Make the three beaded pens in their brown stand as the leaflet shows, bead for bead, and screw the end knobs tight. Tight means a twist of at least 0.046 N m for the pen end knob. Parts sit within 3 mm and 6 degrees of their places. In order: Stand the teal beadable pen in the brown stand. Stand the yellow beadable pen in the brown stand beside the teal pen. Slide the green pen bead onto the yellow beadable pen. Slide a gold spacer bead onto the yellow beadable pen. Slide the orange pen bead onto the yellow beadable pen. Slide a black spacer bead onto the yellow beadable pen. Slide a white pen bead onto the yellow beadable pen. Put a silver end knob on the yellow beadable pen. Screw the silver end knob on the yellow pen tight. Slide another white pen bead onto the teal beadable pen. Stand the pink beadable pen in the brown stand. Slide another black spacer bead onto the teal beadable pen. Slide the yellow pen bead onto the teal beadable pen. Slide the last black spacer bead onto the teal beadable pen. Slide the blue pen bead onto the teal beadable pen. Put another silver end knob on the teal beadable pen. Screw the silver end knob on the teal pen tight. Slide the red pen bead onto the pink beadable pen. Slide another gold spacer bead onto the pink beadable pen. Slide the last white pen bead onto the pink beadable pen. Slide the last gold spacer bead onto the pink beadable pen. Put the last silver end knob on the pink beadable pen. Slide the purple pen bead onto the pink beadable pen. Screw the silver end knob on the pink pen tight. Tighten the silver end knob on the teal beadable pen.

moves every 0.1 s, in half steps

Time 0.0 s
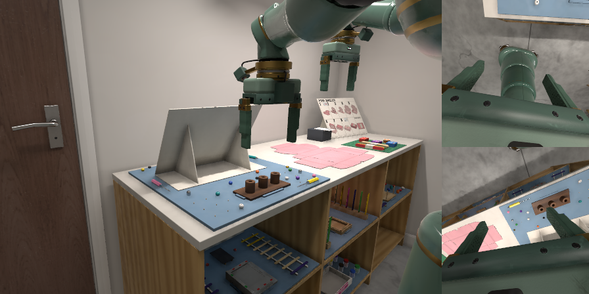C513 R585504446499600500414499449110e607462378 L524529378500600499586500551110e529472306

hold
Re510502503
Re525506510
Re534508513
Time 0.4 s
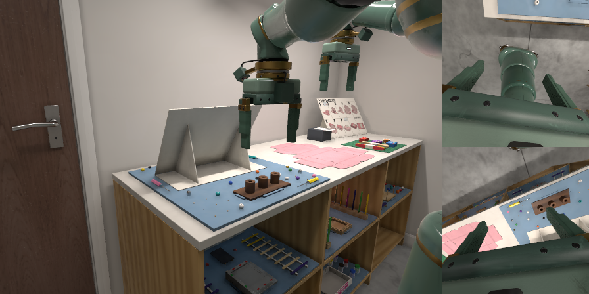C513 R585504446499600500414499449110e610463379 L523530378500600499586500551110e529472306

hold
hold
R499498498
hold
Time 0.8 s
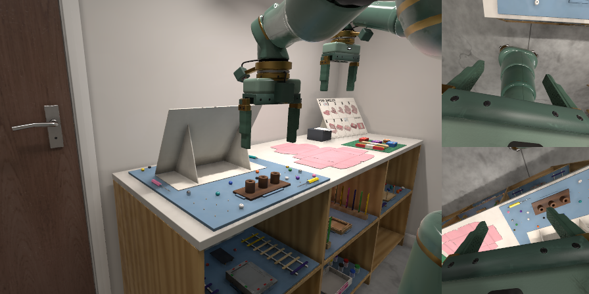C513 R585504446499600500414499449110e612463380 L524530378500600499586500551110e529472306

hold
hold
B500499502
B500495506
B499491512
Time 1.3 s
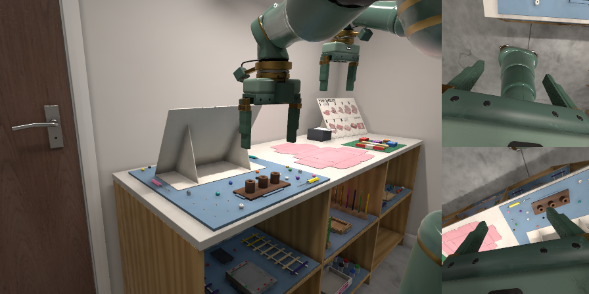C513 R585504446499600500414499448110e613463381 L524530378500600499586500551110e529472306

B499486518
B499482524
B499477531
B499473537
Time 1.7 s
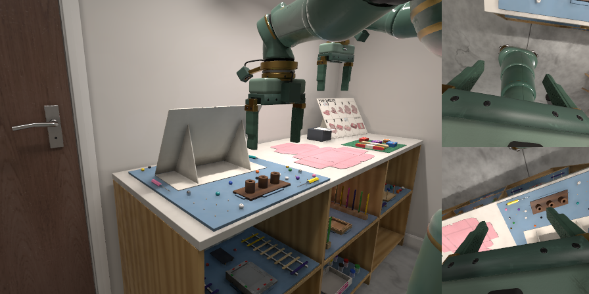C513 R583504449499600500418499443110e615463386 L527529376500600499582500557110e537472305

B499469542
B499465547
B500462551
B500459555
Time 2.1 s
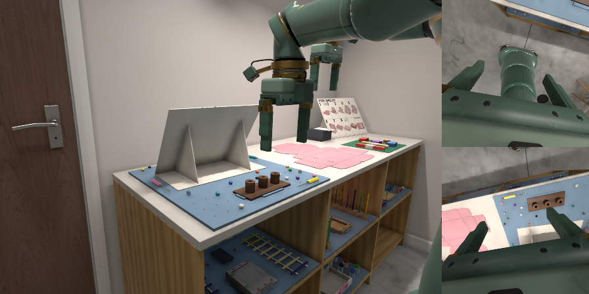C513 R578504455499600500427499432110e618463396 L532529375500600499573500568110e552472306

B499456559
B499454562
B500451566
B500449567
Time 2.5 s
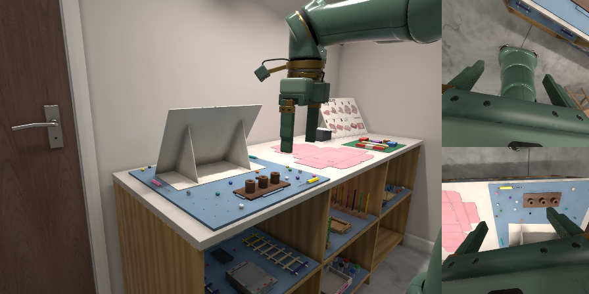C513 R569503460499600500441499419110e620463411 L539529373500600499560500580110e572472310

B500448568
B500448570
B500449569
B499448570
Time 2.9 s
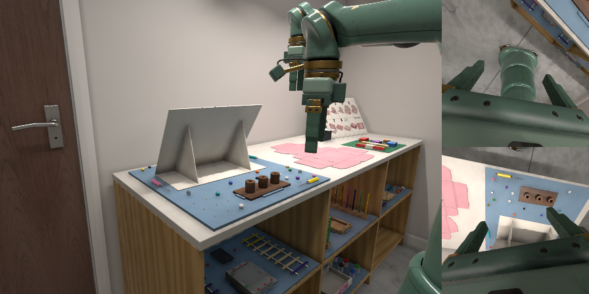C513 R559504466499600499458499409110e619463427 L548529375501600499542501591110e593472318

B499448570
B500450567
B500450566
B500453563
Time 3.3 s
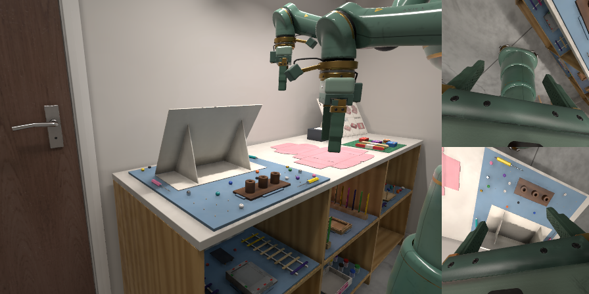C513 R550504468499600499475499403110e615463443 L555529376501600499525500597110e611472331

B499455560
B499458556
B499461552
B499464549
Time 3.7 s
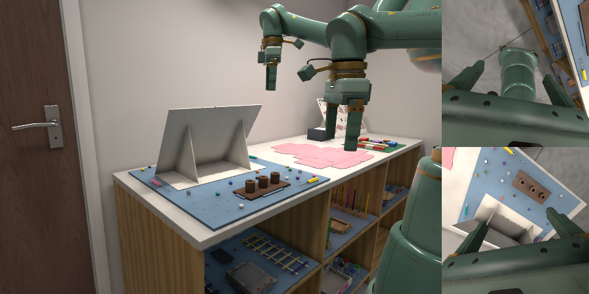C513 R539504469499600499495499400110e609463455 L562529380501600499506500600110e624472344

B499467544
B500472538
B500475533
B499480527
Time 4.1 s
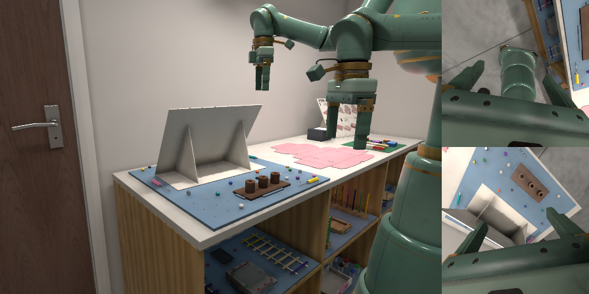C513 R533504469500600499507499400110e603463463 L566529383501600499494501600110e632472354

B499485521
B499489515
B499493508
hold
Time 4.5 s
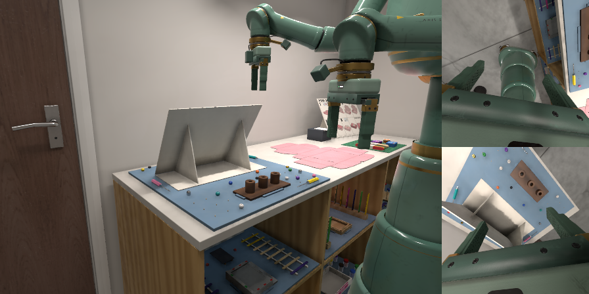C513 R530504468500600499511499401110e601463466 L567529384501600500489501599110e635472359

hold
hold
R499496503500496500500
R496494508500492500500
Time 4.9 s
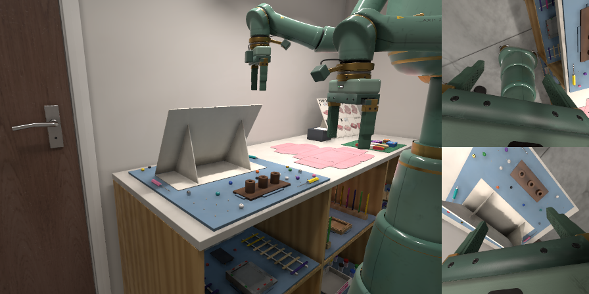C513 R530503468500600499513499401110e601463466 L567530383501600500489500599110e635472359

R491490516502484499500
R488486521504476499500
R485484524504470499500
R482482528502466499500
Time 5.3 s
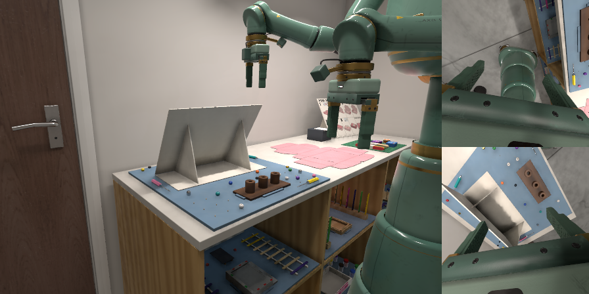C513 R528501472500600501526501403110e598462471 L567530384501600500489500599110e635472359

R481480530502464499500
R482480532504464499500e477488542
R481480530504464499500
R480480528504464499500
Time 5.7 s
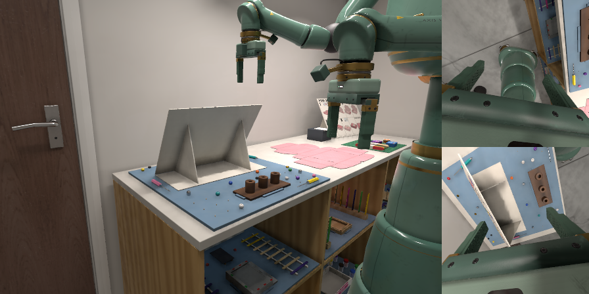C513 R524497479501600504553503416110e593460479 L567530384501600500489501599110e635472359

R480480528502464499500
R480480528502464499500
R480482528504466499500
R481482530504466499500
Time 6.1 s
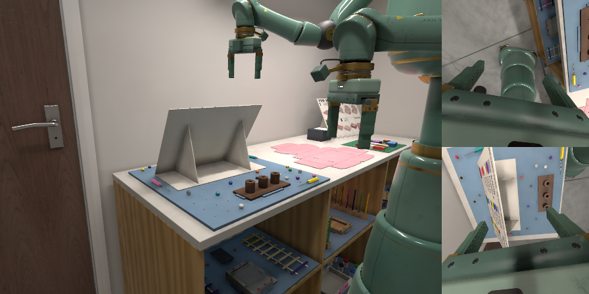C513 R520493485501600506574504433110e589456484 L567530384501600500489500599110e635472359

R481480530504464499500
R480480528504464499500e484480531
R480480528504464499500
R480480528502464499500
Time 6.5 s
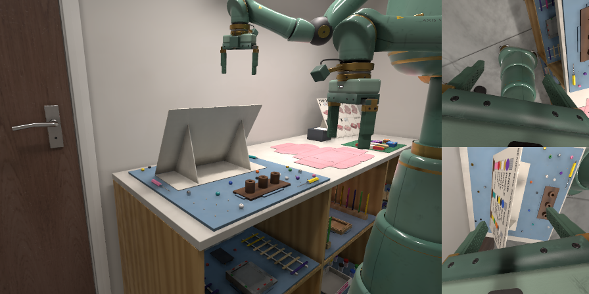C513 R516489492500600509589504456110e585452491 L567530384501600500489500599110e635472359

R481480530502466499500
R481480530504466501500
R481482530504464499500
R481480530502464499500
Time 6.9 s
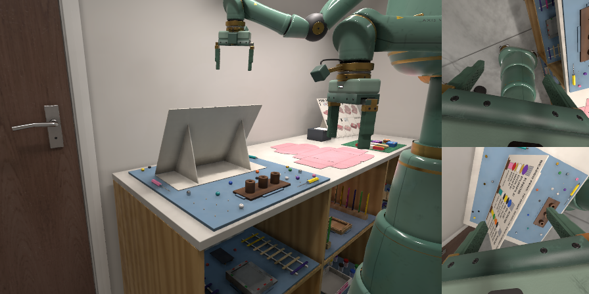C513 R512485498498599511598504481110e582447495 L567530384501600500489500599110e635472359

R481480530502464499500
R480480528504464501500
R480480528504464501500
R478480529504466499500
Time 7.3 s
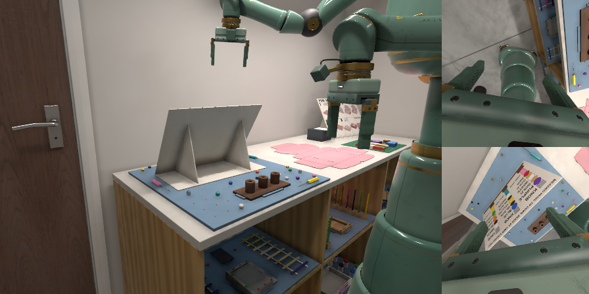C513 R508481505496599512600503508110e579443498 L567530384501600500489501599110e635472359

R479480531504466499500
R481480530504464499500
R483480529502464499500e488482502
R482480528502464499500
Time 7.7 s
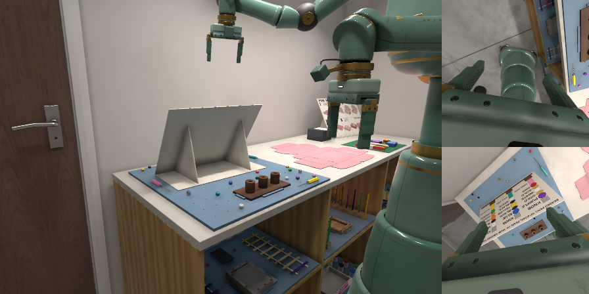C513 R503477512494599513594501534110e576438500 L567529384501600500489501599110e635472359

R480480526504464501500
R480480526504466501500e487480498
R484480527504468499500
R488484521504474499500
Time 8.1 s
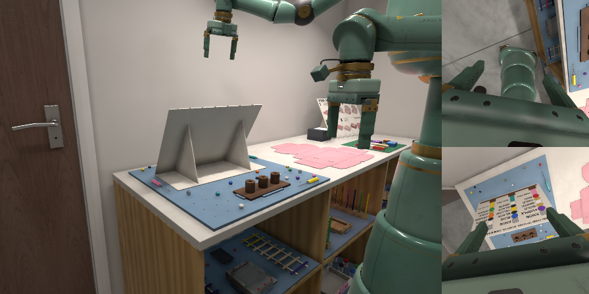C513 R499473518491599513582499557110e573433500 L567530384501600500489501599110e635472359

R491488516503482501500
R495492510501488502500
R498496505500494500500
hold
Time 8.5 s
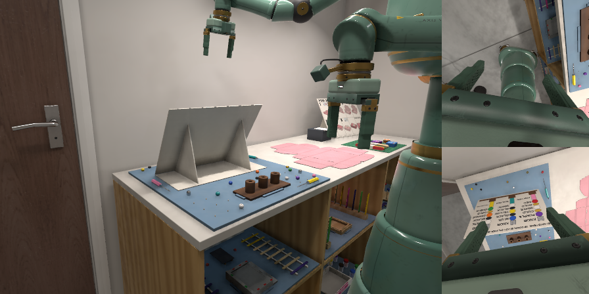C513 R497471521490599513576499565110e572431501 L567530384501600500489501599110e635472359

hold
R502500499
hold
hold
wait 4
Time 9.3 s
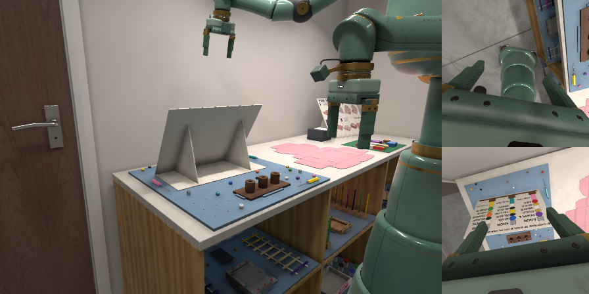C513 R497471521490599513576499565110e572431501 L567530384501600500489501599110e635472359

hold
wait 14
R508500506499500498500e501504497
R516502516497498497484
R532502529494496494500
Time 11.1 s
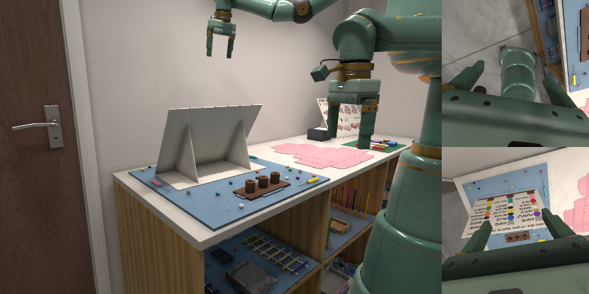C513 R500472523491599512575499566094e572432501 L567530384501600500489500599110e635472359

R545502543491496493485e518512526
R555504555490494489500
R559504560487492488485
R563502563487492488500
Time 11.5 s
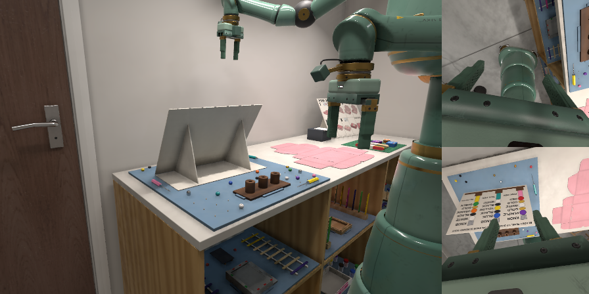C513 R511472535499600503571499570063e577433509 L567530384501600500489500599110e635472359

R566500566486494486484
R568502565486494486500
R567502563487492488484
R561502557487492488500
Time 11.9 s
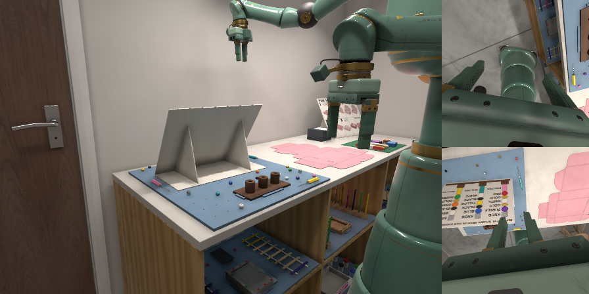C513 R526473549508599494567499574031e584432521 L567529384501600500489500599110e635472359

R549500548490494489500
R534500535493496492500
R522500520
R512498509499500498500
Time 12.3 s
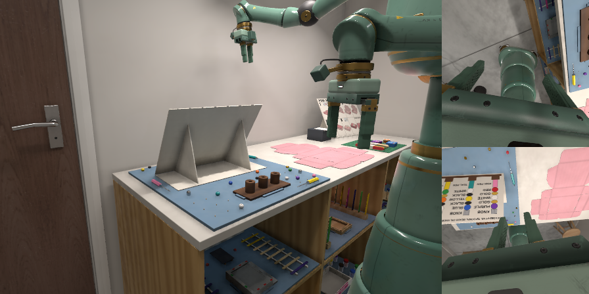C513 R532473556513599489566499576031e587428527 L567530384501600500489501599110e635472359

hold
hold
hold
R499502498 L500502500
R500506500e493510492 L500506500e500508500
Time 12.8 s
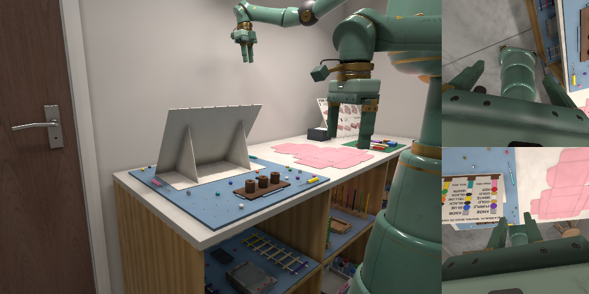C513 R532473556514598489566499575031e587428527 L567530384501600500489500599110e635472359

R500514500e492518490 L502514499e500516500
R499522498e494526494 L502520499e500524500
R500528500e496532495 L500528500e500530500
R502536499e496540495 L500536500e501538502
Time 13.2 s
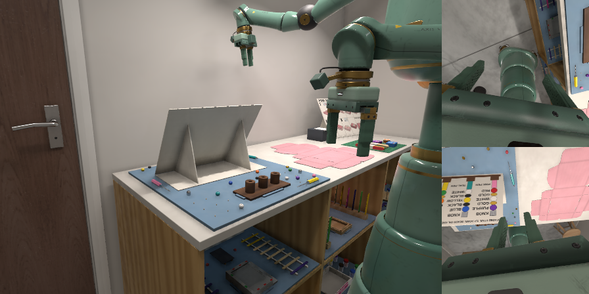C513 R532478556514598489566499575031e586434525 L567534384501600500489501599110e635476359

R500542500e495544493 L500542500e500540500
R500548500e495546491 L502548499e499542498
R500550500e495546491 L499550498e499542496
R502544499e496544495 L500544500e499542498
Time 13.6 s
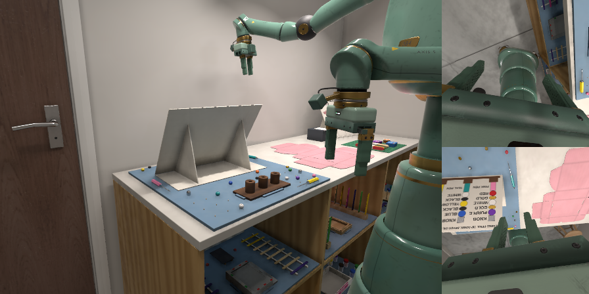C513 R532488556514598489566499575031e584443524 L567545384501600500489501599110e635485359

R502542499e497544497 L500544500e500542500
R502542499e497544497 L502542499e500542500
R500540500e497542499 L502538499e500542500
R500538500e497542499 L502538499e500542500
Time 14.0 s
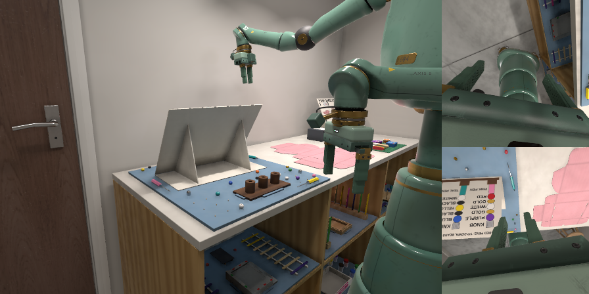C513 R532496556514598489566499576031e584453523 L567553384501600500489501599110e635494358

R502540499e497544499 L502542499e500542500
R502540499e497542499 L500540500e500540500
R500538500e497540499 L500538500e500540500
R500538500e498542501 L500538500e500542500
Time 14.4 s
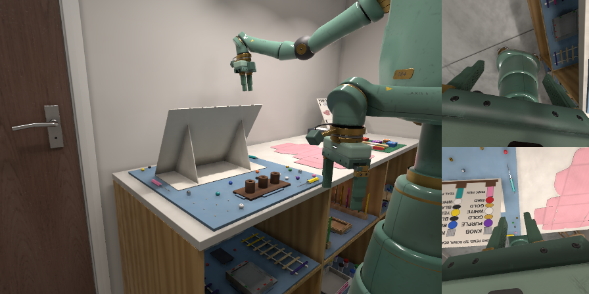C513 R532505556514598489566499575031e584462522 L567561384501600500489501599110e635503358

R500536500e498542501 L500538500e500542500
R502540499e497544499 L500542500e500542500
R502542499e497544499 L502542499e500542500
R500540500e498542501 L502538499e500542500
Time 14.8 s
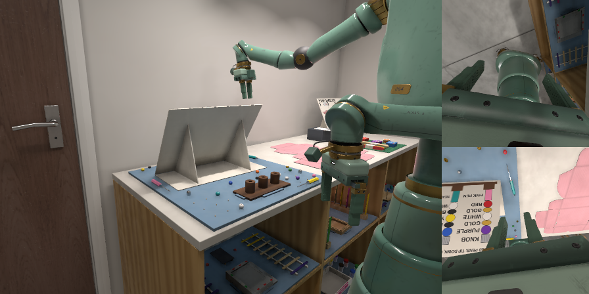C513 R532515556514598489566499576031e583472522 L567571384501600500489500599110e635512358

R500540500e498544501 L502538499e500542500
R500538500e498544501 L500538500e498542501
R501538497e499544503 L500538500e498542501
R502542499e498546501 L500542500e497542499
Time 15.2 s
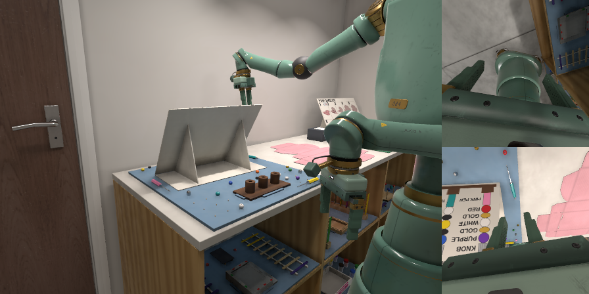C513 R532524556514598489566499576031e583482522 L568580384501600500489501599110e635521358

R500542500e498544501 L500542500e500542500
R500538500e499542503 L500538500e500542500
R502538499e499544503 L502538499e500542500
R502538499e499546504 L502540499e500542500
